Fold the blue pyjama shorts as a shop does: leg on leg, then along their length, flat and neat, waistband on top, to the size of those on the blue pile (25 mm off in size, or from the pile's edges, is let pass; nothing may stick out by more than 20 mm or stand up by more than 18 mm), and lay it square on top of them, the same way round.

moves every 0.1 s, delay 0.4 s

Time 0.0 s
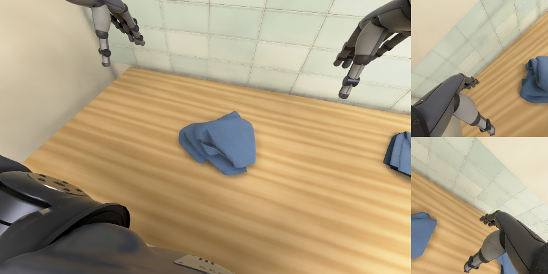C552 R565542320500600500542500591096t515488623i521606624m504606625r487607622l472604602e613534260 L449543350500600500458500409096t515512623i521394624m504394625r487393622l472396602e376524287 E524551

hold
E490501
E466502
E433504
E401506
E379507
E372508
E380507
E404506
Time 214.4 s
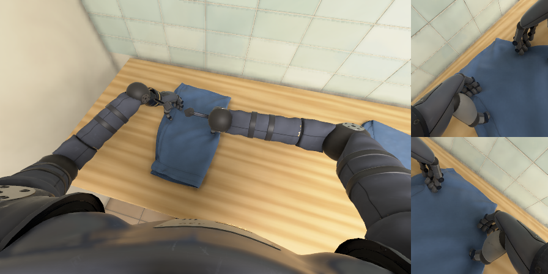C561 R507646346492600502524500597052t515513624i521580625m504581625r487581622l473582610e581585293 L464645363508600496447501415052t515487624i521420625m504420625r487419621l473417609e398604282 E509560

L500503500
R500504500m500495500r500495500l500497500 L500504500t500495500r500505500
Rt500505500i500495500m500495500r500495500l500497500 Lt500495500i500504501m500506500r500505500l500504500
Rm500495500r500495500l500497500 L500504499i500504501r500505500l500505500
Ri500496500m500495500r500495500l500497500 Lt500495500i500505500m500505500r500505500
Rt500505500i500496500m500495500r500495500l500497500 Lt500495500i500507500m500506500r500505500l500505500
R500504500t500505500i500496500m500495500r500495500l500497500 Lt500495500i500507500r500505500l500505500
Rt500505500i500496500m500495500r500495500l500497500 Lt500494500i500506500m500505500r500505500l500505500
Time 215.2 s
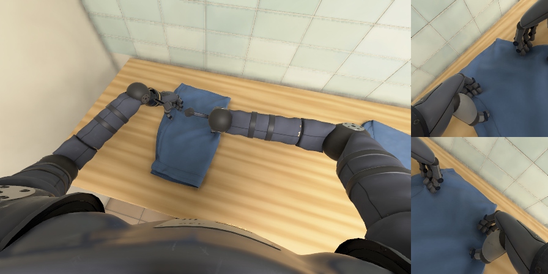C561 R507646346492600503524499597045t515516624i521575625m504576625r487576622l473579610e581585293 L464645363508600496447501415043t515483625i521425625m504425626r487424621l473422609e399604282 E509560

Rt500505500i500495500m500495500r501495500l500496500 Lt500494500i500507500m500506500r500505500l500505500
Rt500506500i500495500m500495500r501495500 Lt500493500i500507500r500505500l500505500
Rt500506500i500495500m500495500r500495500l500496500 Lt500492500i500507500m500505500r500505500l500505500
Rt500507500i500495500m500495500r500495500l500495500 Lt500492499i500508499m500506500r500505500l500505500
Rt500508499i500495500m500495500r500495500l500495500 Lt500491499i500508499r500505500l500505500
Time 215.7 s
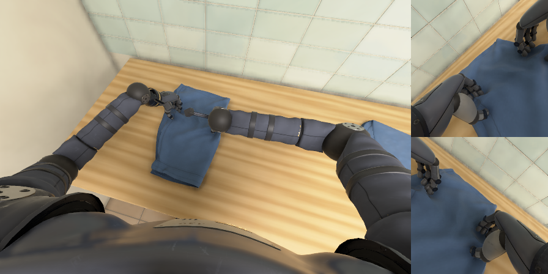C561 R507646346492600503524499597037t515519625i521570625m504571625r487569622l473574610e581585293 L464645363508600496447501415033t515480625i521433626m504431626r487430621l472430609e399604282 E509560

Rt500508499i500495500m499495500r500495500l500494500 Lt500491499i500508499m499506500r500505500l500505500
R501504500500500500500t500503499i500494500m499494500r500495500l500494500 Lt500492499m499506499r500506500l500506500
Ri500494500m500494500r500494500l500494500 Lt500497499i500506499m500506499r500506500l500506500
Ri500494500m500494500r500494500l500494500 Li500506499m500506500r501506500l500506500
R500505499t499501500i500493500m500494500r500494500l500494500 Lm500505500r501507499l501506500
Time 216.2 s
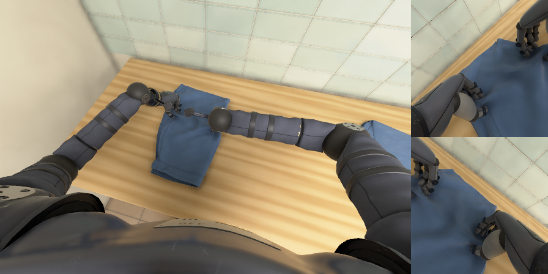C561 R507645346492600503524500597026t515523625i521563626m505566626r487561622l473567610e581585294 L464645363508600496447501415017t515473625i521443626m505439626r487437622l472438609e399604282 E509560

Ri500493499m500494499r500494500l500494500 Lm500505500r500507499l501506500
Ri500492499m500499500r500494500l500494499 Lm500506499r500507499
Rt500510498i499494498m500497499r500496499l500494499 Lm500506500r500506500
Rt501524493i499489495m500493497 Lm500506500r500506500
Rt503537486i498483492m501489495l500497500 Lt501482496i499508497m501504498
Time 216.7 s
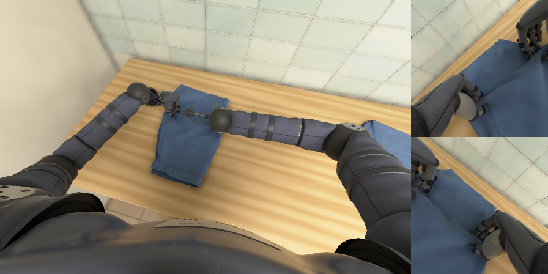C561 R507645346492600503524499597018t516524625i521555626m504559626r487553622l472558610e581585293 L464645363508600496447501415008t516472625i521451625m504445626r487443622l472447610e399604282 E509560

Rt504537484i498482491m501490496 Lt502468489i498515493m501507495
Rt504535484i497481491m501492497r501498500l500498500 Lt504458481i497520489m501510493
Rt504535483i498479489m500492497 Lr502507497
Rt504536483
Rt504537483i497478489m500491497 Lt504462481
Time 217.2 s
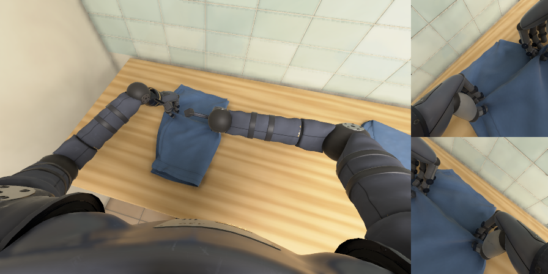C561 R507646346492600503524499597005t516531624i521548625m504553624r487549622l472551609e581586293 L464645363508600496447501415004t516471625i521453625m504451626r487451623l473451609e399604282 E509560

Lt504462481m503509495
Rt504537482m501491496 Lm503510495
Rt504539482m501490496
hold
R501503500 L500503500
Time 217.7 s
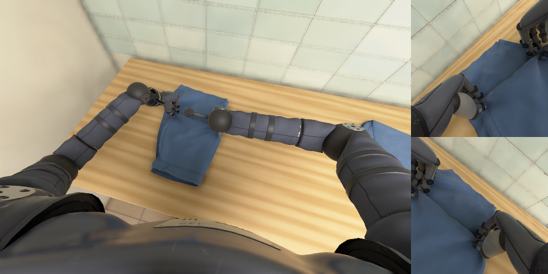C561 R507646346492600503524499597002t516532624i521549625m504551624r487548622l472549609e581586294 L464645363508600496447501415000t516467624i521452625m502452624r488456621l473451609e399604282 E509560

R501501500t504540481 L500500500
R500497501m499490495 L499496501
R501492500 L499492500
R501488500 L500489500
R501487500 L500487500
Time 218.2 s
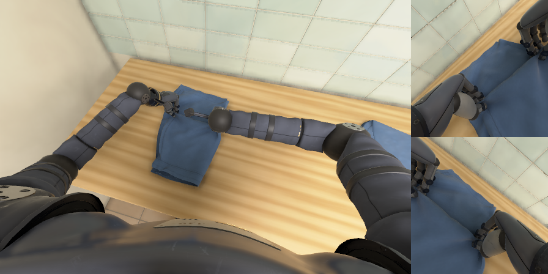C561 R507645346492600503524499597002t516532624i521548625m506549625r488548622l472549609e581585294 L464645363508600496447501415000t516466624i521452625m504452625r488457620l473451609e399604282 E509560

R500488499m503490495 L500487500
R500488499 L500488500
R500488500 L500488500
R500488500 L499488500
R500488499 L500489500
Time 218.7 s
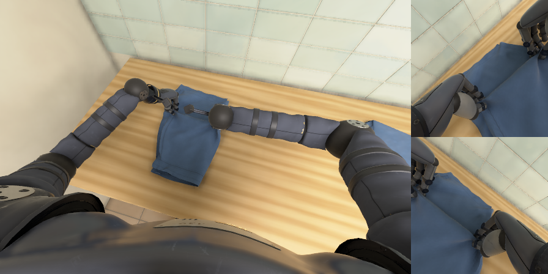C561 R507641346492600503524500597001t516532624i521548625m502549625r488546621l472549609e582583294 L464641363508600495447500415000t516466624i521452625m504452625r488458620l473451609e398603282 E509560

R500488500 L500488500
R501488500 L500488500
R500488499 L500488500
R500490499 L499490500
R500492500 L499492500
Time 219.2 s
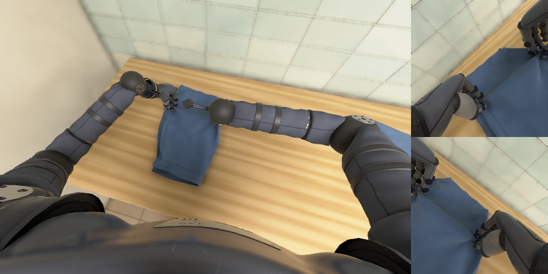C561 R507634345492600503524499597001t516532624i521548625m502549625r488546621l472549609e583580295 L464634363508600495447500415000t516466624i521452625m504452625r488458620l473451609e397601284 E509560

R501495500
hold
L500500500
hold
hold
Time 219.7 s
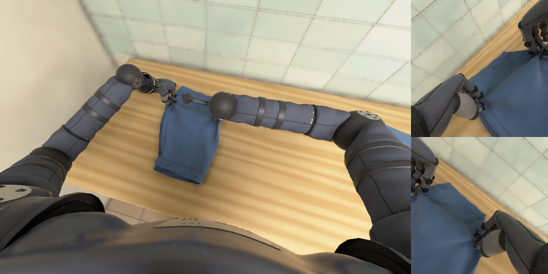C561 R507629345492600503524499597001t516532624i521548625m502549625r488546621l472549609e583578296 L464629363508600495447500415000t516466624i521452625m504452625r488458620l473451609e396599285 E509560

hold
R500502500 L500502500
R500505500 L500505500
R500509499 L500508499
R500511499 L500510499
R500511500 L499512500
R500511500t504540481 L499512500
R500512499 L500512500
